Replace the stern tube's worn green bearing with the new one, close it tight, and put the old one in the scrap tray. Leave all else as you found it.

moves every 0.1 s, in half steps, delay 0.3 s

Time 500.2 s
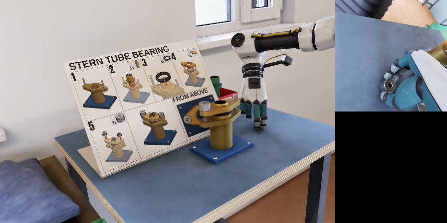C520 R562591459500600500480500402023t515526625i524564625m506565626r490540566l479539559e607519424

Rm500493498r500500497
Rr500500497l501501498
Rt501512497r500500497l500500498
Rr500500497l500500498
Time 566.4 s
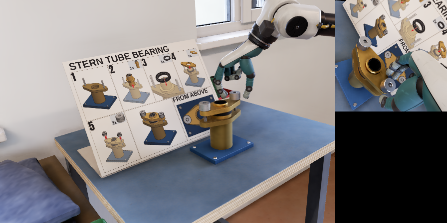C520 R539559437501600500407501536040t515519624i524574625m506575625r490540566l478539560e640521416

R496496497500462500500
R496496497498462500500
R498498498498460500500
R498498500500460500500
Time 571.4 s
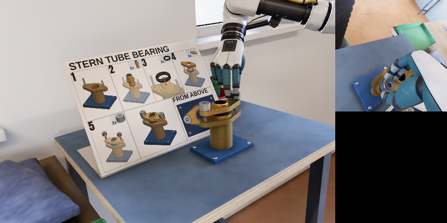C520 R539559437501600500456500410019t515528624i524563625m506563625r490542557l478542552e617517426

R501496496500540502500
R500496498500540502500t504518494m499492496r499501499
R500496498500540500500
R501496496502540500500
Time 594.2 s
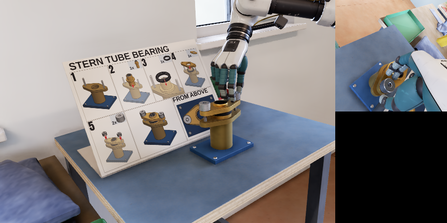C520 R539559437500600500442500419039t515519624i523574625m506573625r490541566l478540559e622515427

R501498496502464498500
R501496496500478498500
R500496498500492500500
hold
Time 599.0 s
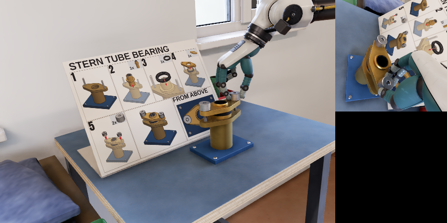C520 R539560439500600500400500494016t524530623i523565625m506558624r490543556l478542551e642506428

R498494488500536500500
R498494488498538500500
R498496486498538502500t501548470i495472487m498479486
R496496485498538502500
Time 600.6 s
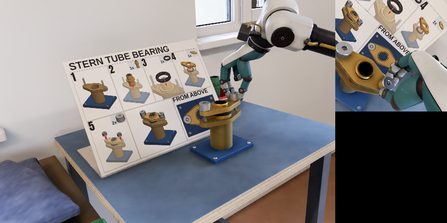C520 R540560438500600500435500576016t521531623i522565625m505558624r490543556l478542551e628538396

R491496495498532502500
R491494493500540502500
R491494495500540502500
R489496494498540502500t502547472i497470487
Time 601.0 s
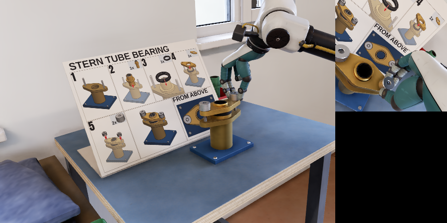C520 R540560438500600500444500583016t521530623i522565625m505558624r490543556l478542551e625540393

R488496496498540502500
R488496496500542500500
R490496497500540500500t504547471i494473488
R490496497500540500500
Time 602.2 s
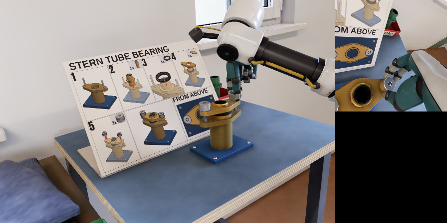C520 R540560437500600501520500598015t512531623i527562625m505561625r490543556l478542551e599544377

R494496499498512500500
R494496501500520500500t516548469i492472487
R494496501500516500500
R494494501500508502500
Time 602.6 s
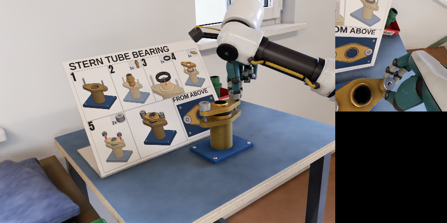C520 R540560437500600500521500598016t513531623i526563625m505561625r490543556l478542551e599544377

Rt515548468i493471485
hold
R494496501500504500500
R494496501500514500500
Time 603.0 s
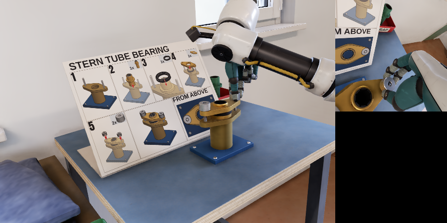C520 R540560437499600500529500596016t515530623i526563625m505560625r490543556l478542551e597543377

R494494501500522500500
R494494501500518500500
hold
hold
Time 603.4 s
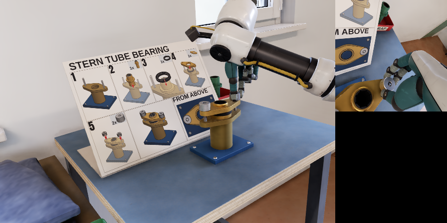C520 R540560437499600500534500594016t517530623i525563625m504560624r490543556l478542551e596543377

R494494501500514500500
R494496501500524500500
hold
R496494501500508502500
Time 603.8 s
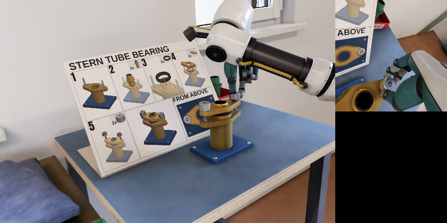C520 R540560437500600500540500592016t517530623i525563625m504560624r490543556l478542551e594542378

hold
hold
Rt512541479i495477490m501482490
Rt504515495i498492497m500493497
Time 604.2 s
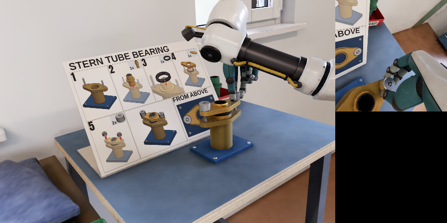C520 R540560437500600500548500588016t517530623i525563625m504560624r490543556l478542551e592542378

R491494503502502500500t499499500i500501500m499501500
Rt498497500i500502500m498503500
Rt500496499i500505500m499505500
Rt500490500i500511500m500514500r500500503l500498504
Rt499491500i499508500m500514500r500499504l500499503
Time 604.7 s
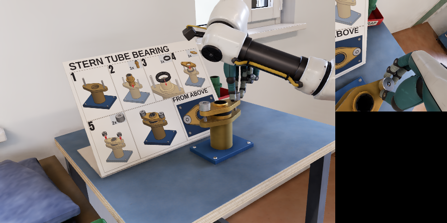C520 R540560437500600500549500587019t517528624i525564625m505560625r490543556l478542551e592542378

Rt498496501m501508500r500498507l501498505
Rm501501500r500499504l500500503
Rm501498500r500500503l500500503
Rt500501500r500500502l500500502
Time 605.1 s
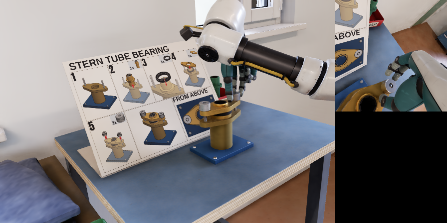C520 R539560437500600500549500587040t516519624i525574625m505574625r490542559l478541554e591541378

hold
Rr500500502l500500501
R501498496500498500500r500500502
R501498496500484500500r500499501l501500501
R500496498500470500500l501499501
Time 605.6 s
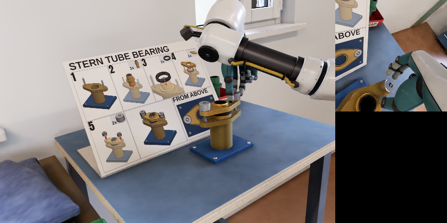C520 R539560437500600500549500587041t515519624i524574625m506574625r490541564l478540558e591541378

R502496498500462500500
R502496498500460502500
R501498496500462500500
R500496498500462500500
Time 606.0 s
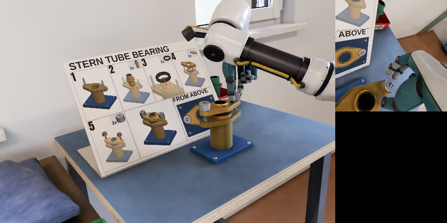C520 R539560437500600500536500593040t515519624i524574625m506574625r490540566l479539559e594542378

R500496498500462500500
R500498498500460500500
R500498498500460500500
R500496498500460502500
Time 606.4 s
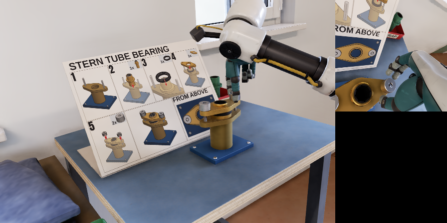C520 R539560437500600500509500600040t515519624i524574625m506574625r490540566l479539559e601544378

R500496498500462502500
R498496498500462500500
R498498498502462500500
R498498498500460500500
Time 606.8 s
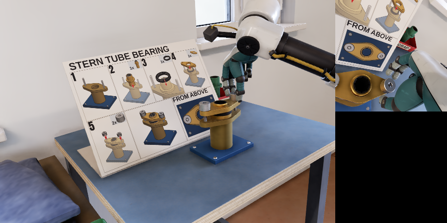C520 R539560437500600499483501599040t515519624i524574625m506574625r490540566l479539559e609544381

R500496498500460502500
R500496498500462502500
R500498498500462500500
R498498498500462500500
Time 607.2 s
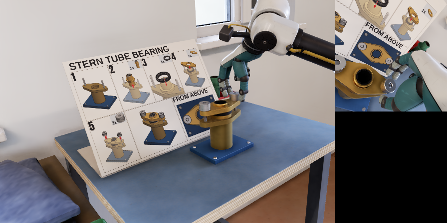C520 R539560437500600499453501588040t515519624i524574625m506574625r490540566l479539559e618542387

R498498498500462500500
R499498496500462500500
R498496498500460502500
R498496498500460502500
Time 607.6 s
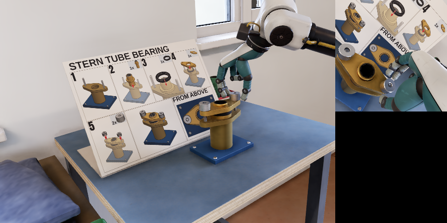C520 R539560437500600500430500572040t515519624i524574625m506574625r490540566l479539559e628538397

R498498498498462500500
R498498498498464500500
R498498500500478500500
R498498498500492500500
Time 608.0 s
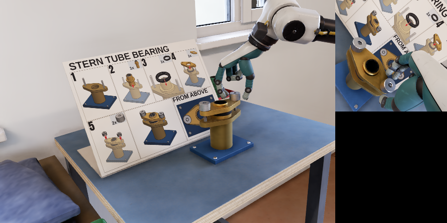C520 R539560437500600500413500549040t515519624i524574625m506574625r490540566l479539559e637528409

hold
hold
hold
hold
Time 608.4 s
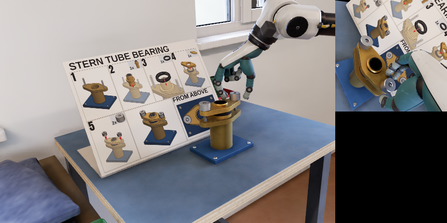C520 R539560437500600499407501536040t515519624i524574625m506574625r490540566l479539559e640521416

R498498500
R496498499
R496498499
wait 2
Rt500505500i500495500m500496500
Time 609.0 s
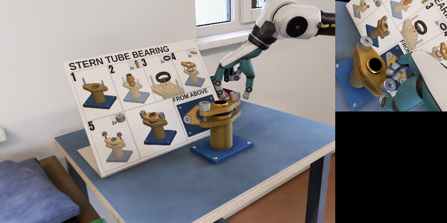C520 R539560437500600499407500537040t515519624i524574625m506574625r490540566l479539559e640521416

hold
Rt500505500i500495500m500496500
Rt500504500i499495500m500496500
Rt500504500i500495500m500496500
Rt500504500i500495500m500496500
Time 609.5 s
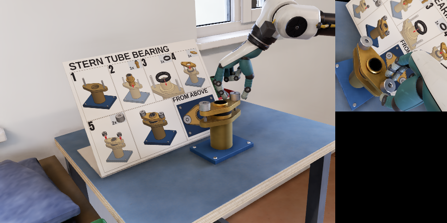C520 R539560437500600499407500537032t515523624i524570625m506571625r490540566l479539559e640522416

Rt500499500i500495500m500496500
Ri500494500m500496500
Ri500499500m500496501
Rm500495500
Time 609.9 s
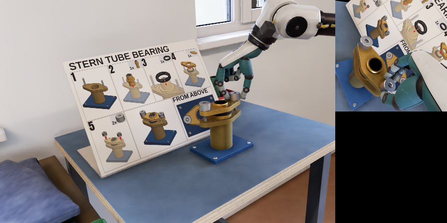C520 R539560437500600499407501537024t515526625i524564626m506566625r490540566l479539559e640522416

Rt500503500i499496499m500500499
Rt502523493i498486495m500491495r500501499l500500499
Rt504541482i496477491m499482490r500500497l500500497
Rt505543479i496476490m499480490l501500497
Rt504537483i496478491m499483491r500500497
Ri493481492r500500497l501501498
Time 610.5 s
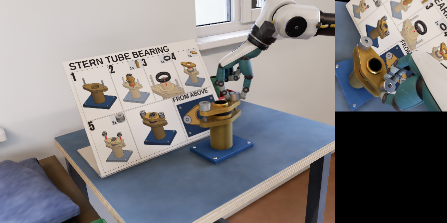C520 R539560437500600499407500537022t515526625i524562626m506563625r490540566l479539559e640522416

Rt505541479i490483492m499479489l500500498
Rt507545475i491479489m500477487r500500497l500500498
Rt509548471i493475487m499473485l500500498
Rm496473485r500501497l500501498
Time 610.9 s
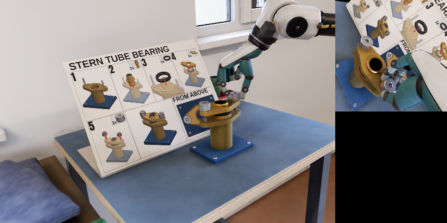C520 R539560437500600499407500537015t515529624i529556625m505562624r491540562l479539556e640522415

Rl500501498
R499498504502508500500r499501498
R499496504500520500500
R499496504500524498500i494475487r499501499l500501499
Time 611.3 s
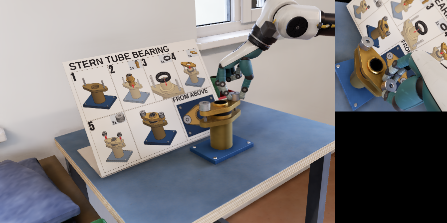C520 R539560437500600499407500536016t514529624i526558625m506563625r491540558l479540553e640522415

hold
hold
Rt513548471r500502499
hold
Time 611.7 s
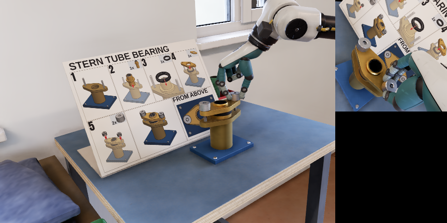C520 R539560436499600499411500545016t512530623i525558625m506563625r490541557l478541551e639525412

R499498504502510500500
R499498504502522500500
R501496504500524498500t514548470
R501498504500516498500
Rt516548470m498471483
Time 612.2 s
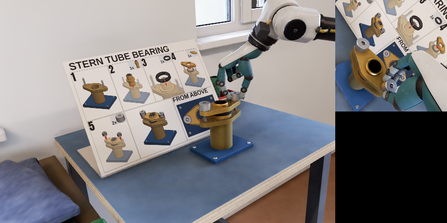C520 R539560436499600499413500549016t511529623i525558625m506563625r490543556l478542551e638527410

R501496504
hold
R501498504502510498500t518548470i494475487
R500498502502522498500
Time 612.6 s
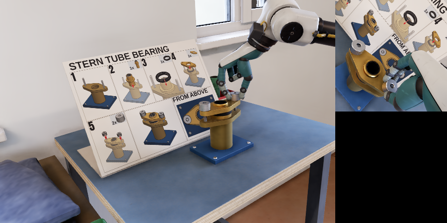C520 R539560436499600499418500557016t509530623i524557625m506564625r490543556l478542551e636531406

R500498500500526498500
hold
Rt509545472m499470483
Rt496528482i494475487m499474486
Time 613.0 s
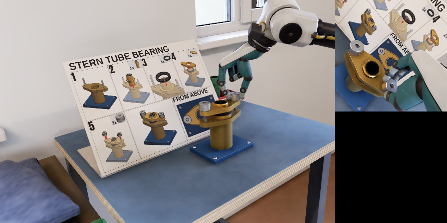C520 R539560436499600499422500562015t509530623i525556625m506564625r490543556l478542551e633533403

Ri494474487
R513496492500510498500t496528481i494472487m498477487
R509498491500522498500t496528479i493470485m498475485
R510498489500524498500t496529479i492468484m498473484
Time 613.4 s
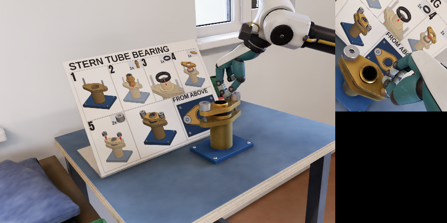C520 R537560438499600499426500567000t528551616i524555624m506556623r490543556l478542551e630535400

Rt496530478
Ri492468483m498472483
R512500490498502498500t497531477i491467483
Rm498471482
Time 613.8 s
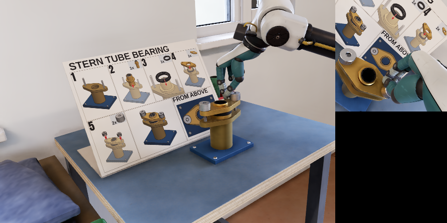C520 R537559437499600500433499575000t527552617i524556626m506557625r490543556l478542551e627539395

R511500492t498527481i492471485m498475484r500500501l500500501
R509498495t494506496i497488494m499491493r500500503l501499503
R509494497t489479505i500511499m500510498r500498507l501498507
R509490495t488468506i500516499m500517499r500497508l500499504
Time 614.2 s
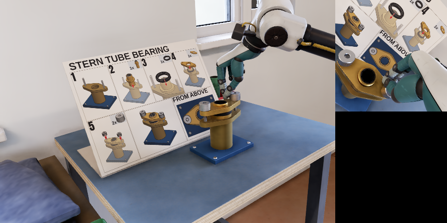C520 R537559437498600500435499576000t527551618i525556627m506557626r490543556l478542551e626539394

R509488497t487466507i500516500m501518501l500499502
R510492500t485464505m500510501r500499503l500500502
R506494501t487474501i499504499m500502500r500500502
R500490500t497494500m500499500
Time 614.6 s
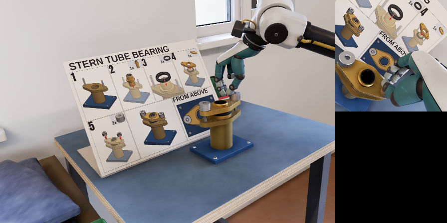C520 R537557437499600500435499576014t525540620i525568626m506570624r490540564l478540556e625539395

R498488498t503506500l500500501
R501490496t504509500
R501490494t503506500
R503492496
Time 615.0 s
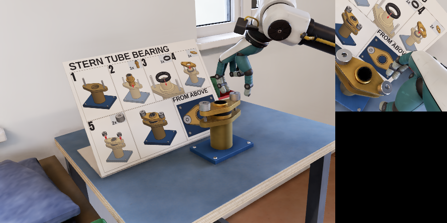C520 R539557437499600499435500576049t511511624i524574625m506575625r490540566l478540558e626538397

R502492498l501499501
hold
hold
hold
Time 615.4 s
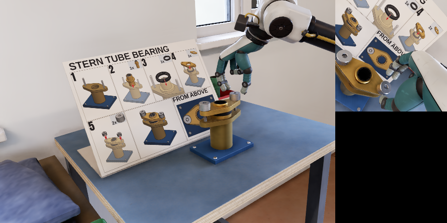C520 R539555437499600499435500576041t515518624i524575625m506574625r490540566l478540559e627537398

R493488495500498500500
R487480490500494500500
R474484482500484500500
R463494474500474500500
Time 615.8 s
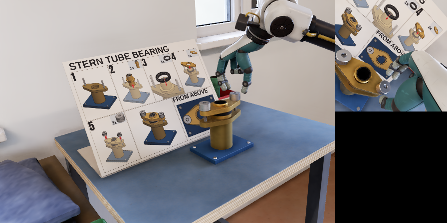C520 R539555437500600499435500576041t515519624i524575625m506574625r490540566l479539560e627537399

R456498471500468500500
R458498469500466500500
R458496469500466500500
R458496469500468500500
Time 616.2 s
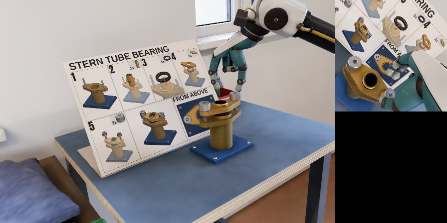C520 R533553433500600499425500566041t515519624i524575625m506574625r490540566l479539560e622538397

R456498469500468500500
R458500469500468500500
R466504473500472500500
R473508478500478502500
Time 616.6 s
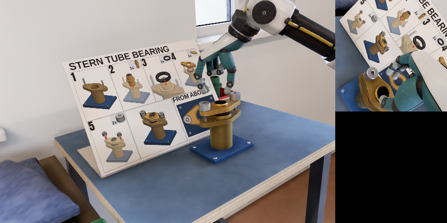C520 R525552428500600499411501546041t515519624i524575625m506574625r490540566l479539560e613541393

R484512487500488502500
R493514495500496500500
hold
R500502498
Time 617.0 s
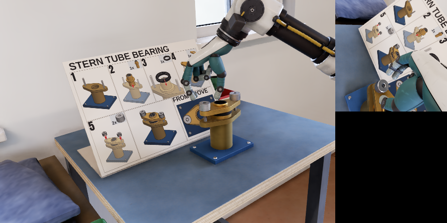C520 R518554423500600499404500529041t515519624i524575625m506574625r490540566l479539560e606542389

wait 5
R501496496
hold
hold
hold
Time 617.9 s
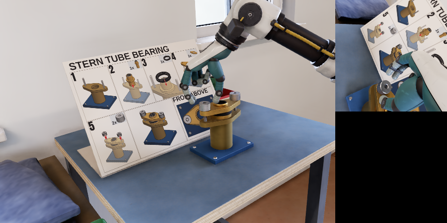C520 R517556423500600499404501529041t515519624i524575625m506574625r490540566l479539560e606542388

R500504498
R500512498
R500516498
R500514498
R500508498
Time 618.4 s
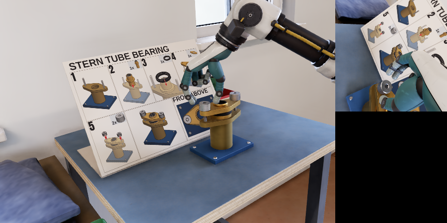C520 R518556423500600499404501529041t515519624i524575625m506574625r490540566l479539560e606542388

hold
hold
Rt500504500i500496500m500495500
hold
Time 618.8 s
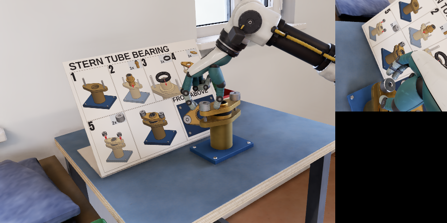C520 R518560423500600499404501529041t515519624i524575625m506574625r490540566l479539560e607542387

Rt500504500i500496500m500495500
Rt500503500i500496500m500495500
Rt500503500m500495500
Rt500503500i500496500m500495500
Rt500503500i500497500m500495500
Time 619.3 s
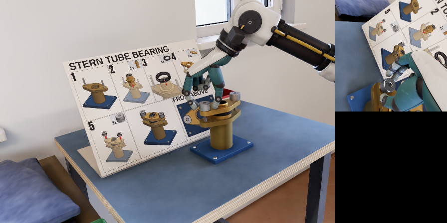C520 R518560423500600499404501529032t515523624i524570625m506569625r490540566l479539560e607542387

Rt500503500i500496500m500495500
Rt500504500i500497500m500501500
Rt500499500i500496500
Rt500509498m500494498r500500499
Rt503528490i498488496m499484494r500500497l500501498
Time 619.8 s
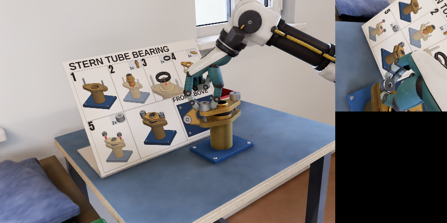C520 R518560423500600499404501529023t515526624i524565625m507563626r490540566l479539560e607542387

Rt504539482i497482492m499479490l501500497
Rt504537483r500500497l501500497
Rt505540481i497480492m497479489r500500497l501500497
Rt505544477i496478491m495476487r500500497
Rt506548472i496476489m494474485r500500497l500500498
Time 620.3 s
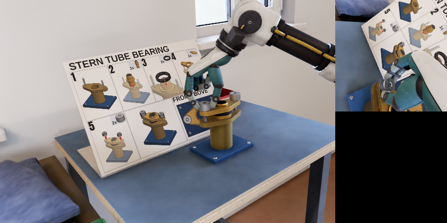C520 R518560423500600499404501529019t515529624i524563625m508562625r490540564l479539558e607542387

R501498494500500500500t507550469i496475488m495473484r500500497l500500498
R502498498500512500500t507546475i499476490m497475486l500500498
R500496498500524500500t509549470i497474488m498472484r500501498l500501498
R501496496500520500500t508546473i494478490m498473485r500501498
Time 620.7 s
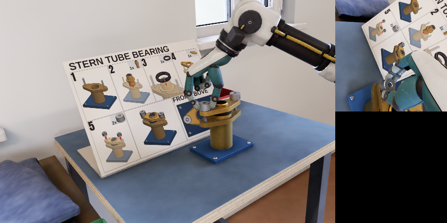C520 R518560422500600499404500529018t514529624i521563625m507562625r490540560l479539554e607542387

Ri495477490l500501499
Rt511548471i495476489m499471484r499501499l500501499
Ri497474488m499471483
R500498500500504500500r500501499l500501499
